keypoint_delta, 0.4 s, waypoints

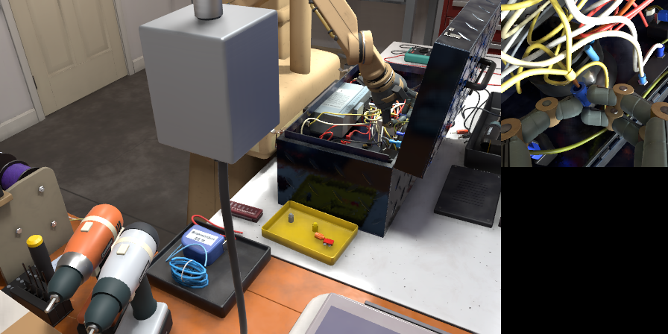R 317 507 951, 56 80 22, 67 -59 46, 0, tips 0 -9 109, 10 8 109, -10 3 108. Camera 647, -3 54 84, 100 5 0

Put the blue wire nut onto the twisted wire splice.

R502496499498500508492506504t500502499i500496497m500500500
